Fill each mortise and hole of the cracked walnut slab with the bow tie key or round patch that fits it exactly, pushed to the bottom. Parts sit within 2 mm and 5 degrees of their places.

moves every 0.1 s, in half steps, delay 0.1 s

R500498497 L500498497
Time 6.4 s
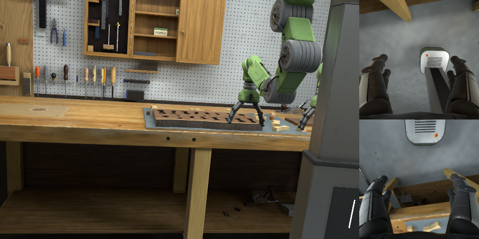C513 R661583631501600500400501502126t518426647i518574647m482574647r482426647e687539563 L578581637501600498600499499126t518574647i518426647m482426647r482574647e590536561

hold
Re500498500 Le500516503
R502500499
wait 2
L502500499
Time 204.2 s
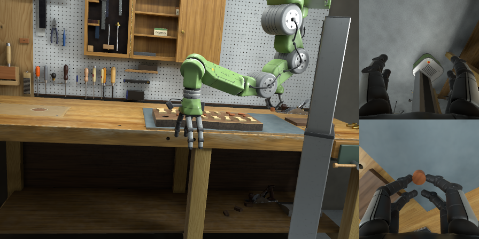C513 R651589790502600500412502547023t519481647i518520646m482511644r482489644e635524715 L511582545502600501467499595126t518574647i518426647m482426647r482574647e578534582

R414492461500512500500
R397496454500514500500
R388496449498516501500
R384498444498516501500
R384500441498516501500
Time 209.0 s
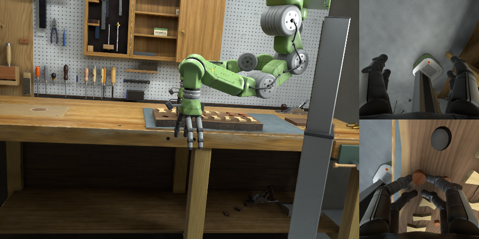C513 R509595702501600499465502594023t519481647i518520646m482511644r482489644e584518689 L510583544502600501467499595126t518574647i518426647m482426647r482574647e578535582

R503506500t500501500i500499500
R504504502t500499500i500501500m500501500r500499500
Rt500498500i500502500m500502500r500498500
Rt500498500i500503500m500503500r500497500
Rt500497500i500503500m500504500r500496500
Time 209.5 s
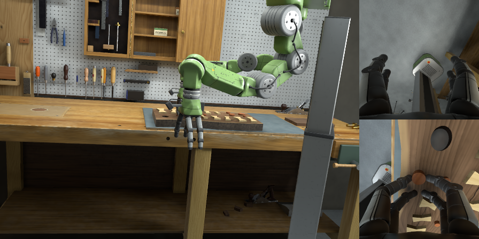C513 R509595702501600499465502594026t519479647i518521646m482512644r482488644e584518690 L510583544502600501467499595126t518574647i518426647m482426647r482574647e578535582

Rt500492500i500509500m500511501r500489501
Rt500491500i500510500m500512502r500488502
Rt500492500i500510501m500510502r500490502
Rt500495500i500507501
R503492500t500499500m500503501r500497501
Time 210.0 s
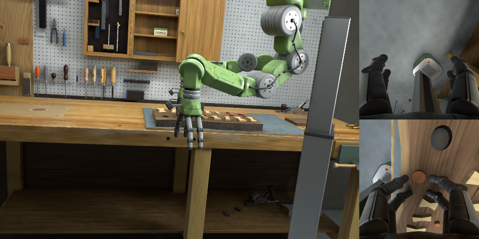C513 R509595702501600499465502594043t519470647i518529646m482524646r482476646e584518690 L510582544502600501467499595126t518574647i518426647m482426647r482574647e578535582

R501484502t500503500i500505501
R501476502t500504500i500499500
R503470503t500502500i500497500m500497500r500503500
R508472509t500505500i500495500m500497500
R513476521i500495500
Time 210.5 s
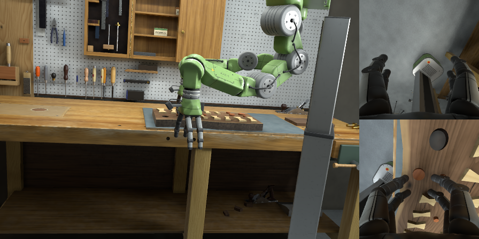C513 R509590702501600499465501594044t519472647i518531647m482526647r482474647e585516690 L510583544502600501467499595126t518574647i518426647m482426647r482574647e578535582

R525484542i500495500r500501500
R536488564i500497500m500498500r500502500
R548492587500502500500i500497500m500500499r500499500
R557494604m500501500r500499500
R564498609500502500500m500501500r500499500
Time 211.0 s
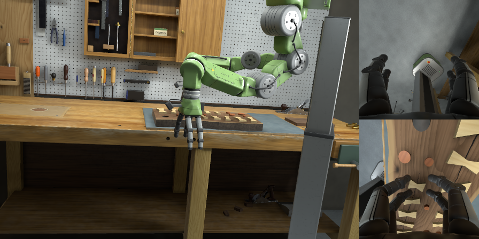C513 R518587719501600499465502594034t519476647i518525647m482523646r482476647e592516695 L510583544502600501467499595126t518574647i518426647m482426647r482574647e578535582

R564500609502502499500
R564500609502502499500
R563500607502502499500
R560500607502502499500
R558500605502502499500
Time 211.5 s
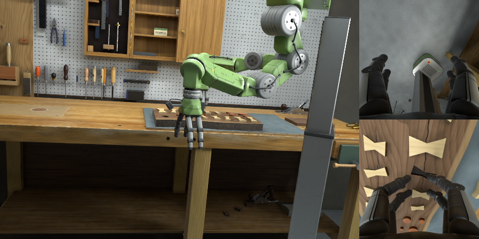C513 R535587748501600498467502594033t519476647i518525647m482524646r482476647e598517705 L510582544502600501467499595126t518574647i518426647m482426647r482574647e578535582

R560500607
R560498607502502499500
R561498608
R560498607503502500500
R560500607
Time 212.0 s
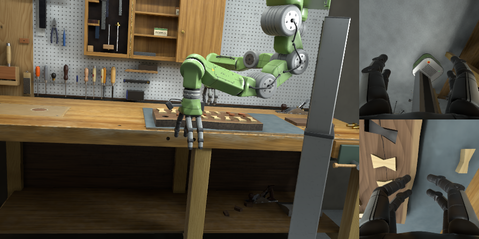C513 R550587775502600498468503595033t519476647i518525647m482524646r482476647e599516718 L510582544502600501467499595126t518574647i518426647m482426647r482574647e578535582

R558498605503502500500
R554496594
R544496579501502502500
R530498553
R518498530
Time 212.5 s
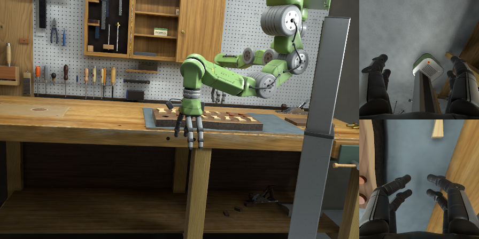C513 R565587801501600497470503595033t519476647i518525647m482524646r482476647e600511736 L510582545502600501467499595126t518574647i518426647m482426647r482574647e578535582

R508496512
hold
R500498497
hold
hold
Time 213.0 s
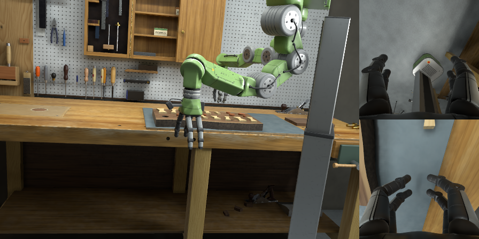C513 R567587806501600498470502595033t519476647i518525647m482524646r482476647e601510739 L511582544502600501467499595126t518574647i518426647m482426647r482574647e578535582

hold
R500498497
hold
hold
R500498497
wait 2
B503502500
B512507500
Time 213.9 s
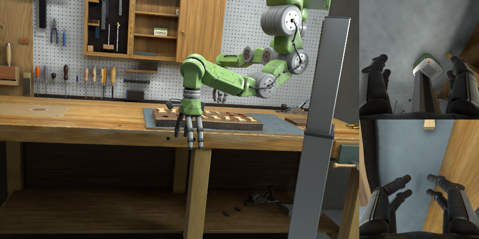C513 R567587805501600498470502595033t519476647i518525647m482524646r482476647e600510739 L510582545502600501467499595126t518574647i518426647m482426647r482574647e577535582

B524514500
B534520500
B541524501
B545526501
B543525500
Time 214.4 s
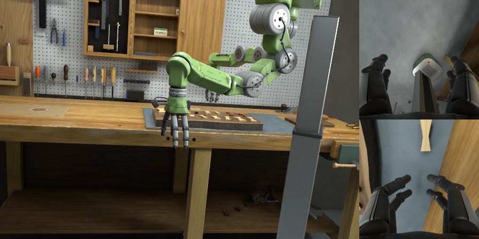C513 R547587802501600498470502595033t519476647i518525647m482524646r482476647e578510735 L491582541501600501467499594126t518574647i518426647m482426647r482574647e555535579

B537521500
B528516500
B516509500
hold
hold
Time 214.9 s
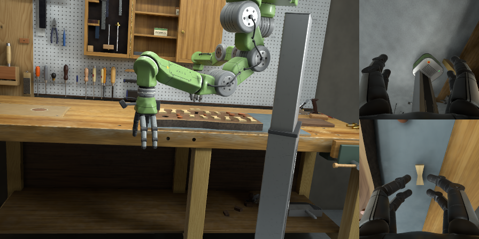C513 R528587800502600499470502595033t519476647i518525647m482524646r482476647e564510733 L472583539502600502467499594126t518574647i518426647m482426647r482574647e541535577

hold
hold
hold
hold
hold
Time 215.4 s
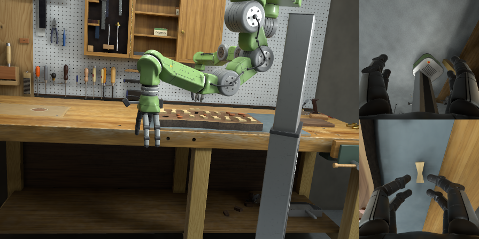C513 R530587800501600498470502595033t519476647i518525647m482524646r482476647e563510734 L474582539502600501467499594126t518574647i518426647m482426647r482574647e541535577

hold
hold
hold
R502514499
R498532501
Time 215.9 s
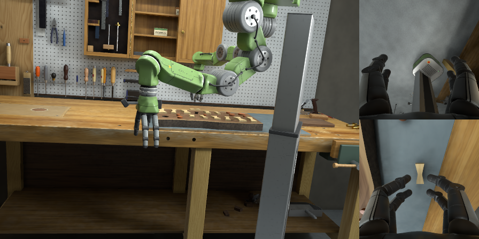C513 R530587800501600499470502595033t519476647i518525647m482524646r482476647e563511734 L474582539502600501467499594126t518574647i518426647m482426647r482574647e541535577

R500542500
R500546500
R502546499
R504536499t500503500i500497500m500498500r500503500
R503526497t500503499i500495499m500496499r500504499
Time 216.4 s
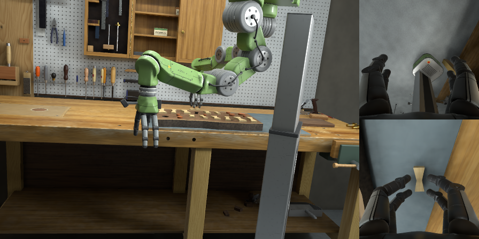C513 R529599801502600498470503595032t519476647i518524647m482524646r482476647e562514736 L473582539502600501467499594126t518574647i518426647m482426647r482574647e541535577

R500516497t500506498i500490497m500491497r500510497
R500510497t500504500i500496500m500496500r500504500
Rt500508501i500497501m500493501r500503501
R502500499t500502501i500498501m500504501r500496501
Rt500504500i500496500
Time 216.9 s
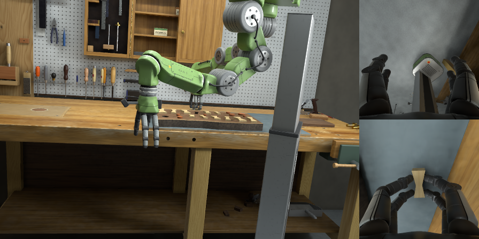C513 R529603801501600498470502595018t519484647i518518646m482517646r482481646e562515737 L473582539502600501467499594126t518574647i518426647m482426647r482574647e541535577

Rt500502499i500497499m500496499r500504499
Rt500506498i500492497m500489498r500511498
R500494497t500505498i500493497m500490498r500509498
R500488497i500494498m500494499r500506499
R502470499i500493498m500493498r500507498
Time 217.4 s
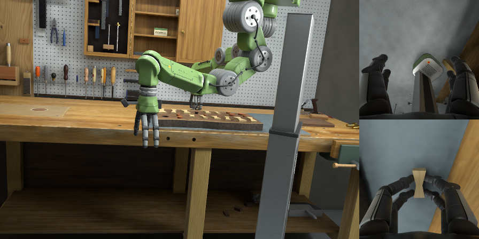C513 R529603800501600498470502595015t519485646i518516646m482517646r482483646e562515737 L474582539502600501467499594126t518574647i518426647m482426647r482574647e541535577

R502450499t500506498i500492497m500492497r500508497
R503440497i500491497m500491497r500509497
R502442496t500507497i500489496m500490496r500510496
R502464496t500508497i500488496m500488496r500512496
hold
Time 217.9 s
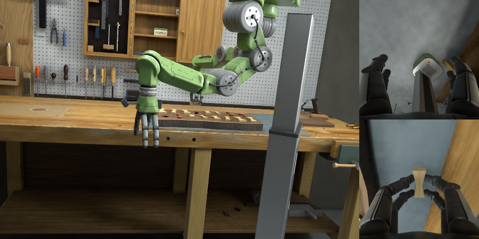C513 R529590801501600499470501595015t519485646i518516646m482516646r482483646e563511734 L474582539502600501467499594126t518574647i518426647m482426647r482574647e541535577

R502498499
hold
hold
hold
R502490480500490500500e504514483
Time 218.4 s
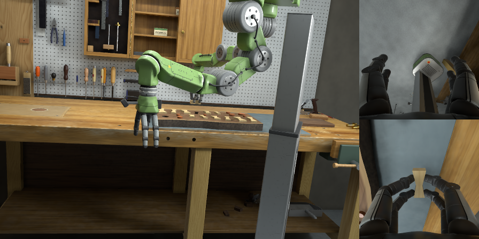C513 R529590801501600498470502595015t519485646i518516646m482516646r482483646e563511734 L473582539502600501467499594126t518574647i518426647m482426647r482574647e541535577

R500484463500478500500e510532462
R502488441500466500500e516544444
R500490423500454500500
R501496409500444500500
R502498404499440498500
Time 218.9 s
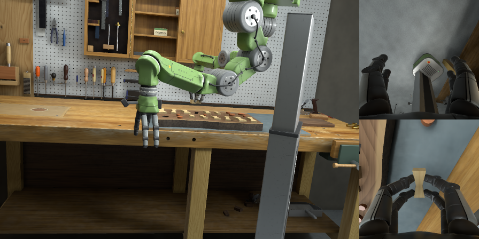C513 R529587787501600500443501582015t519485646i518516646m482516646r482483646e568521718 L474582539502600501467499594126t518574647i518426647m482426647r482574647e541535577

R502500401497438500500
R499500398497436500500
R501504399499436498500
R502506401497438500500
R503508411496446498500
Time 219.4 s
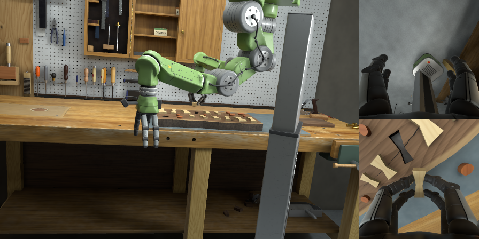C513 R530587762502600501409501542015t519485646i518516646m482516646r482483646e574526700 L473582539502600501467499594126t518574647i518426647m482426647r482574647e541535577

R503510426497454500500
R501512449497466500500
R501510467499478498500
R503506485
hold
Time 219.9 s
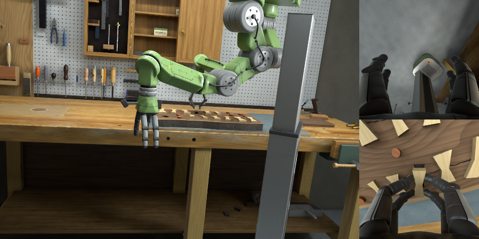C513 R531589745502600501400502506015t519485646i518516646m482516646r482483646e580529689 L473582539502600501467499594126t518574647i518426647m482426647r482574647e541535577

R503500500498500501500
hold
hold
R500508500
R498516501
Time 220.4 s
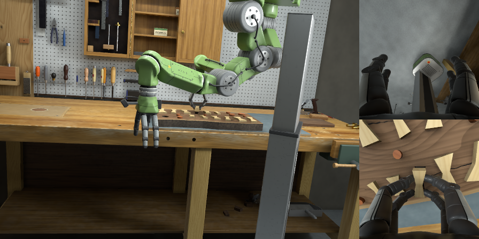C513 R531590745502600501400502505015t519485646i518516646m482516646r482483646e580529688 L473582539502600501467499594126t518574647i518426647m482426647r482574647e541535577

R498516501m500487495r500512495
R502514499
R502514499
R503510500
R503506500
